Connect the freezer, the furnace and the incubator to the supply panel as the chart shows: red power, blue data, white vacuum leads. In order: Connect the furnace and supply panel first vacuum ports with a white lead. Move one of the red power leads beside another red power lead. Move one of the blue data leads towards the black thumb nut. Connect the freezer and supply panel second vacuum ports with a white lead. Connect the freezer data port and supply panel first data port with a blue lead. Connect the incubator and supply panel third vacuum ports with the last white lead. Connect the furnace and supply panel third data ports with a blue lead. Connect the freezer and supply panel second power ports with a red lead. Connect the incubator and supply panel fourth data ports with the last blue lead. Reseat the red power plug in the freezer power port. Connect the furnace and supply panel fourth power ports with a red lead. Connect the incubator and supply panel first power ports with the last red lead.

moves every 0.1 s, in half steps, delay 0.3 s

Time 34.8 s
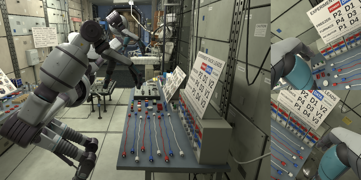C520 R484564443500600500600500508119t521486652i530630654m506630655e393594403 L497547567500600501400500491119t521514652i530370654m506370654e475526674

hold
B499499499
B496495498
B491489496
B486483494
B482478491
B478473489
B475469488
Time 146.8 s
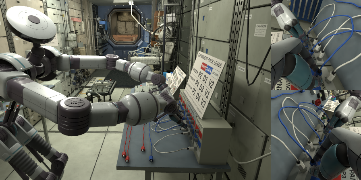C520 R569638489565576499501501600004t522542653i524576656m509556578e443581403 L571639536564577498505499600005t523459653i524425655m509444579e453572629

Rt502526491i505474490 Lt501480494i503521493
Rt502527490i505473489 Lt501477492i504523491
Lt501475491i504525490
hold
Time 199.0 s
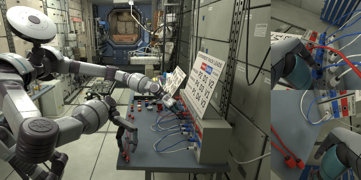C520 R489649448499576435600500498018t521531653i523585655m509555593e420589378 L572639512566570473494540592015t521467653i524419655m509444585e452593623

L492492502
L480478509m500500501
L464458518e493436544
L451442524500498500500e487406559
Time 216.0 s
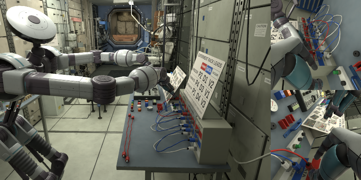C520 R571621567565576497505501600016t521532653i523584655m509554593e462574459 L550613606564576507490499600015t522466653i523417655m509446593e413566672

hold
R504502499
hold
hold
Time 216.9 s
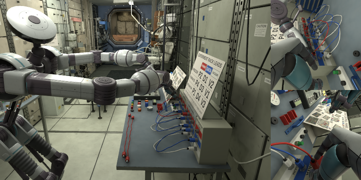C520 R575626567565576497504501600016t521532653i523584655m509554593e462577463 L550613606564576507490499600015t522466653i523417655m509446593e413566672

Rt500503500i501494500
Rt500503500i501494500
Rt500499500i500499500
Rt501508498i501490497m500500498
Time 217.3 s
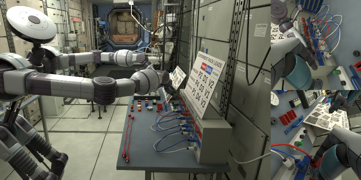C520 R575625567565576497505501600008t521538653i523577655m509554593e462577463 L550613606564576507490499600015t522466653i523417655m509446593e413566672

Rt502518494i503482493m500499496
Rt503525492i505475490
Rm500500496
R496500499t502524492i504476490m500500496 Lt500501500i500499500
R492500502m500500496
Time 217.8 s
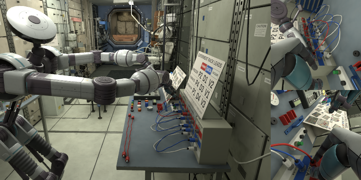C520 R575625567565576497505500600004t522540653i524574655m509554590e462577463 L550613606564576507490499600015t522466653i523417655m509446593e413566672

R489500504t503523492m500500496
R487498504m500500496
R483496505
R481496506t506523492m500500496
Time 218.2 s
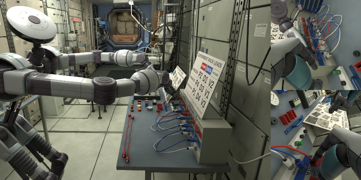C520 R575625567565576497505500600003t520540653i526574655m509554586e462577463 L550613606564576507490499600016t521467653i523417655m509446593e413566672

R480496504
R482498504
R488500502m500502498
R485504500
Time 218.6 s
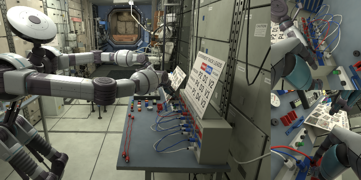C520 R573626567565576496505501600003t521540653i526573655m509554581e462577461 L550613606564576507491499600016t521467653i523417655m509446593e413566672

R479490494
R472468486
R469452468e497470444
R466454448t506523492e493472427
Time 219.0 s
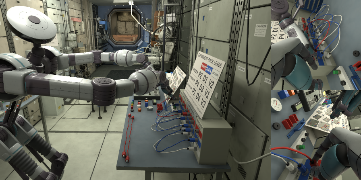C520 R569626568565576497505501600004t520541652i526574655m509556579e461577459 L550613607564576507490499600016t521467653i523417655m509446593e413566672

R472468427e487480412 L502504487500502500500
R478486417e485494414 L509512462498504501500
R486494410e481496416 L517516436498508501500
R487500407e478502417 L522520419496510501500
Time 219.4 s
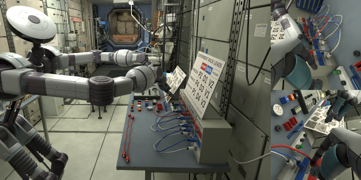C520 R563617560565576497505500600004t521541652i526574655m509556578e461572448 L550613606564576507490499600016t521467653i523417655m509446593e413566672

R488502409501500502500e474504420 L524522410496510499500
R488502416e475502428 L523522407496510499500
R489500428t507524492e476500438 L523524409497510499500
R492500444e481502454 L526528412496512499500
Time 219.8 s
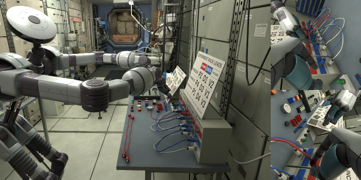C520 R560615542565576497505500600004t521540652i526574655m509556578e457571431 L554616593564577501496501600016t521467653i523417655m509446593e419568668

R497502463e489500472 L534538424
L544552442498506501500
L546552460
L537546478
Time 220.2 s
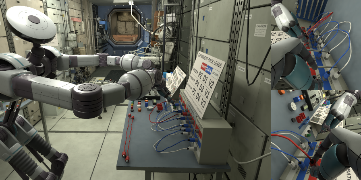C520 R558616529565576497505500600004t522540653i526574655m509556578e452572418 L559621574564576495504504600016t521467653i523417655m509446593e429571659

L524530490499500498500
hold
hold
hold
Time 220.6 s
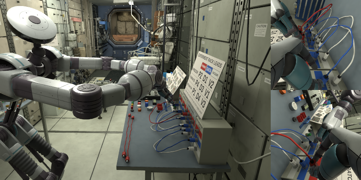C520 R558616528565576497505500600004t523540653i526574655m509556578e452572416 L567631567564577493506504600016t521467653i523417655m509446593e438577649

hold
R500500500 L513514500
L523528499
L528536497501500502500e517512474
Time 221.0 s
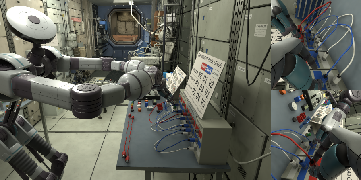C520 R558616528565576497505500600004t523540653i526574655m509556578e452571417 L567632567564576493506504600016t521467653i523417655m509446593e439579648

L527532498
L521526500
L512520498
L506508500
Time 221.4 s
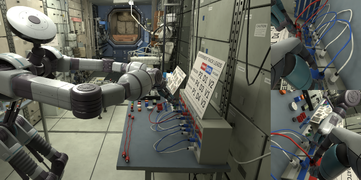C520 R558616528565576497505500600004t523540653i526574655m509556578e452571416 L572637567564577493506504600016t521467653i523417655m509446593e441581645

hold
L500500500
hold
hold
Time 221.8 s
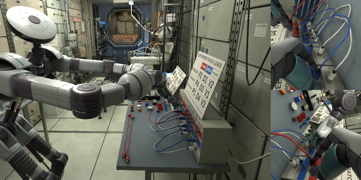C520 R558616528565576497505500600004t523540653i526574655m509556578e452571417 L574640567564577493506504600016t521467653i523417655m509446593e443583641

Lt500497500i500504500
Lt500496500i500505500
Rt507524492i502476491 L502498499t500496500i501505500
Lt500496500i501506500
Lt500497500i501505500
Lt500497500i501505500
Rt501524492i504477491 Lt500497500i500500499
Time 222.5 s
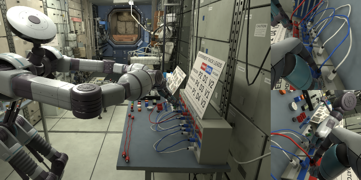C520 R558616528565576497505500600004t523540653i525574655m509556578e452571417 L574640567564577493506504600011t522464653i523421655m509446593e443583641

Lt499500500i500502499
Lt500491498i501511497m500500498
Lt501483494i503521493m500501496
Lt503476492i505527490
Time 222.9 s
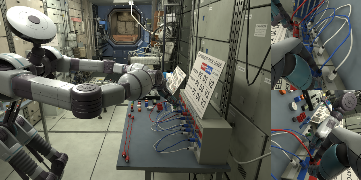C520 R558616528565576497505500600004t527540653i524574655m509556578e452571416 L574640566564577493506504600006t522461653i524424655m509446593e443583641

Rt500524491i504476490 Lm500500496
Lt503476492m500500496
Lt504473490i502527488m500500496
L503504501t504470489i501530487m500500496
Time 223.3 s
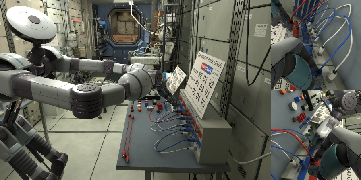C520 R558616528565576497505500600004t527540653i524574655m509556578e452571417 L575640566564577493506504600003t521460653i525426655m509446589e443583641

Rt499523492 L508508504t505470488m500500496
L514506506m500500496
L518510505i503531486m500500496
L518512505m500499497
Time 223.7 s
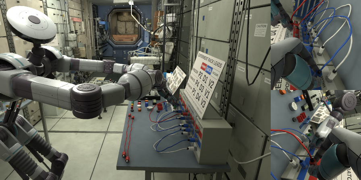C520 R558616528565576497505500600004t526540653i524574655m509556578e452571417 L574640567564577493506504600003t520460653i524427654m509446585e443583641

L520512504
hold
hold
hold
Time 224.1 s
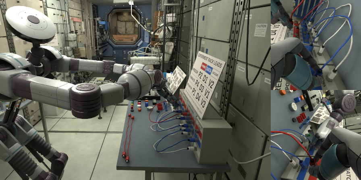C520 R557615528565576497505500600004t524540653i524574655m509556578e452571417 L575640567564577493506505600002t522458652i527426655m509446580e444584640

L519510507
L520508504
Rt500523491 L518508505
L516508503
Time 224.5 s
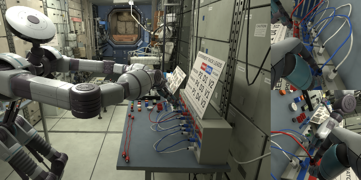C520 R557615528565576497505500600004t524540653i524574655m509556578e452571417 L575640567563577493506504600002t522458652i526426655m509445579e444584639

L509506503
L503502501
L497500499
L496500499
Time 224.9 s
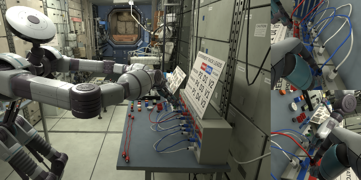C520 R557615528565576497505500600004t522540652i524574655m509556578e452571417 L575639566563577493506504600003t523459652i526426655m509445579e444584640

L496498499
hold
L497498499
hold
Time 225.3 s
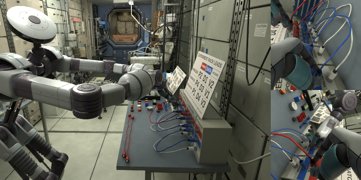C520 R558616528565576497505500600004t521540652i524574655m509556578e452571416 L575640566564577493505504600003t521459652i526426655m509445579e444584641

hold
L497498499t502485495i502517494
L499498498t501500500i500501500
Lt500501500i500499500
hold
Lt500500499i500499500
L498496501
L484482501t500504500i499495500m500500501e491480518
L468462504t500509501i498490499m500501506
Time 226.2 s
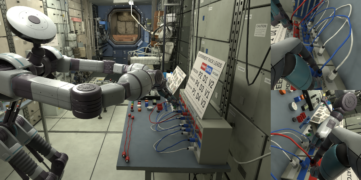C520 R558616528565576497505500600004t521540652i524574655m509556578e452571417 L575639566564577493506504600007t521462653i525424655m509445579e443584641

Rt504523492 L455444517502498499500t500509501m500500507
R499500503 L447440532t500505501i498495500m500500507
R503500522 L449442552502496499500t500501500i499499500m500500508
R506502544 L455452569501494502500t500499500e447466559
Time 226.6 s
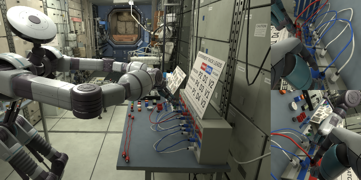C520 R558616528565576497505500600004t521540652i524574655m509556578e452571417 L571635567564577493505504600015t521467653i524418655m509446582e442580644

R509504567 L461460582501492502500m500500503
R512504576 L465466589503490501500m500500502
R511506580 L467468588503490501500
R511504580e523498570 L469466586503490501500e447478544
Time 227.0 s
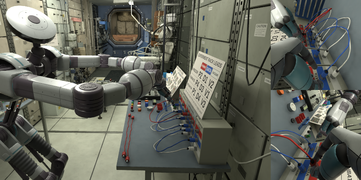C520 R558616533565576497505500600004t521540652i524574655m509556578e453572420 L561624578564576497502503600019t521470653i523415655m509446591e432573656

R511506580e519498574 L471470581503492501500e452478541
R513506580e518500576 L473474572503494501500
R519512578e515506581 L480478557503494501500
R524520570e510510577 L484486541
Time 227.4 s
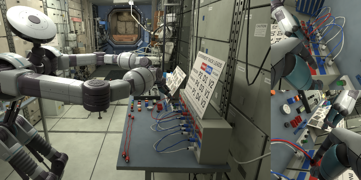C520 R561617550564576497505500600004t521540652i524574655m509556578e458572434 L554617595564577503495501600019t521469653i523415655m509446592e421569666

R528528550e506516565 L492494521
R532532528e504518551 L499496509500498500500
R527530512e501518535 L501500497
R520524504e501514523
